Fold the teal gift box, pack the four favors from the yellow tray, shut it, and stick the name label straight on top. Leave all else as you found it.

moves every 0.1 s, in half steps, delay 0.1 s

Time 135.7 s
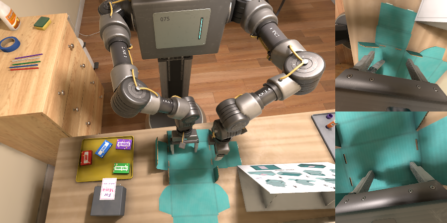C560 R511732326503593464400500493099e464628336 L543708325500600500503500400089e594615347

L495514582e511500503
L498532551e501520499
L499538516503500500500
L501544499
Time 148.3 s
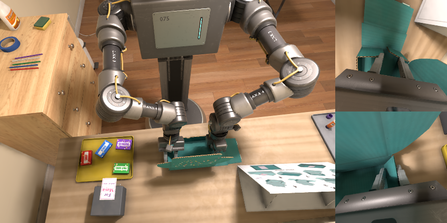C560 R494726311495582443401487492031e451634334 L544719321503597476510476403041e595623347

R487512496501500490490
R489508494501502482490
R490504496501502479490
R490502493500500486490
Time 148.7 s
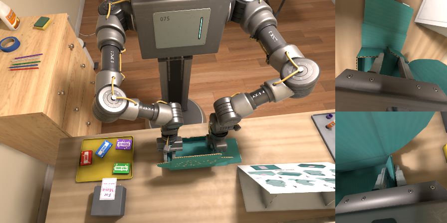C560 R493727311500582443401494491021e445634334 L545719321502597477510476403041e595623347

R490502493499500496490
R490502493
R491504494
R493506493499502504500
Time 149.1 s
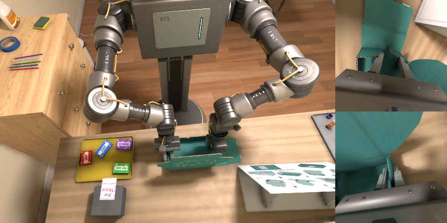C560 R493727311507582443400502491016e439635334 L545719321502597477510477403041e595623347

R494510494497502503493
R494514494496500501500
R494520494496500501504
R494530494
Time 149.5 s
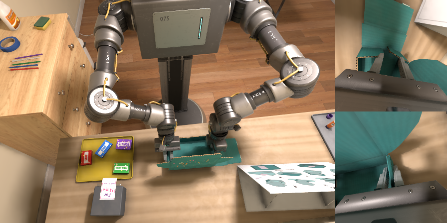C560 R492727311506580441400502491014e439636334 L545719321502597477510476403041e595623347

R494538494499500501504
R496544493
R499548493e503526506
R500544492492496500500e504526504
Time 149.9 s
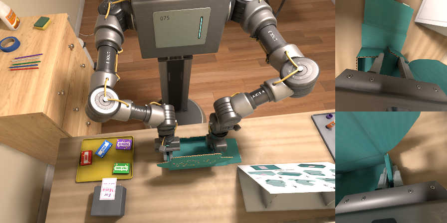C560 R492729311504582443400501493011e440637334 L544719321502597476510476403041e595623347

R498538490e504528504
Re503530506
R500536489484496499514
R500536489484496499507
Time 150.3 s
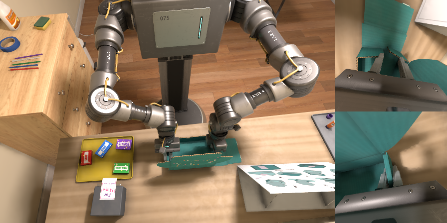C560 R492730312504584445400500494011e440637334 L544720321502597476509476403041e595623347

hold
hold
R498530487483498500500
R497516489489498500500
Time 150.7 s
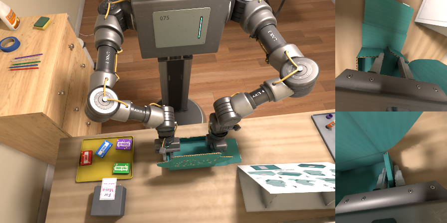C560 R492731312505584446400501492018e439637334 L544720321502597476510476403041e595623347

R497498492496500501500
R496482499
R496472504492500500500
R499478507
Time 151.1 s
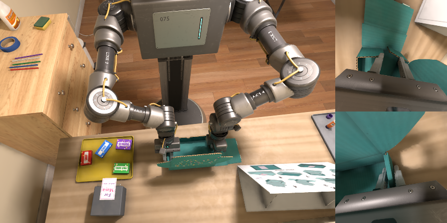C560 R492729312505585448400501492018e439635334 L545719321502597477510477403041e595622347

hold
hold
hold
hold
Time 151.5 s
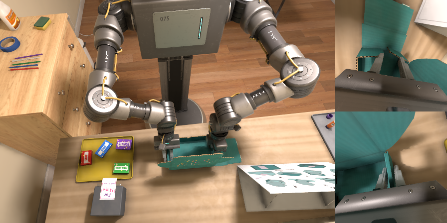C560 R492726313505584445400501492018e439634334 L545719321503597477510477403041e595622347

hold
L500506500
L503486500503504500507e501482499
L507468501501516496500e504466501
L510458504497532492516e506458503
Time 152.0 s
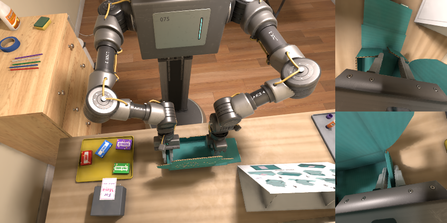C560 R491726313505584445400501492018e439634334 L545718321502598478509478403043e595621347

L514460511494550486500
R500500500500500500491 L520470517493566482510
R501502499501500501491 L524478515493572479500
R503504500501500501491 L528486511493574479504
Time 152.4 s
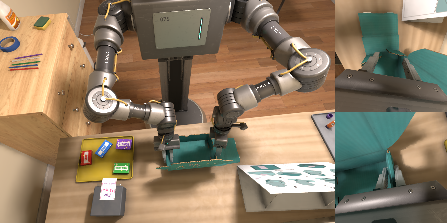C560 R491726313505584445400501492018e439634334 L548710323503596473474475407069e597613348

R504504501500498500495 L534498508490572476500e524484510
R501502501 L541508507484570473503e523496508
L545518505480570472500e530510510
L548524502480568472503e544520515
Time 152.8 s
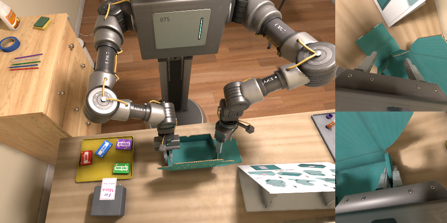C560 R492726313505584445400501491009e439634334 L555709325504593464428478435076e602609350

L545530500480568472500e561542523
L541534498481566473500e578562532
L537544500486546480500e568564533
L533552498491526486500e556572532
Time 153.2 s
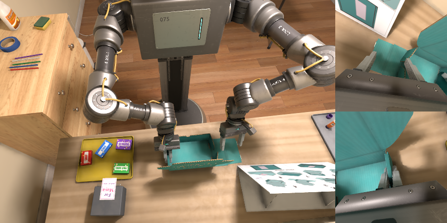C560 R492726313505584445400501491009e439634334 L564715325500587450403488480079e614617354

L523552500496512493500e543570531
L516544501e530552524
L507528501500500500500e513530513
L501514501
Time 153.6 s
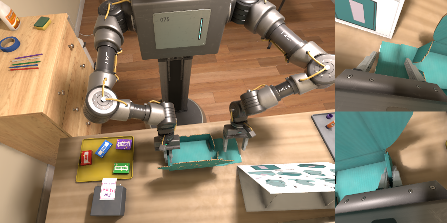C560 R492726313505584446400501491009e439634334 L569725325500585447400494492079e623630360

L500504500
hold
hold
hold
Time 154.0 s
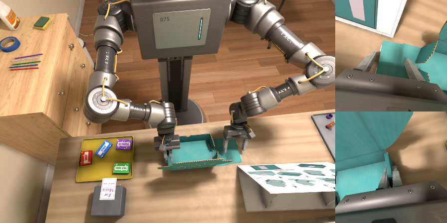C560 R492726313505584446400500491009e439634334 L569727325500585447400495492079e624632361

hold
hold
L499500501
hold
L499500501
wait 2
L499514504
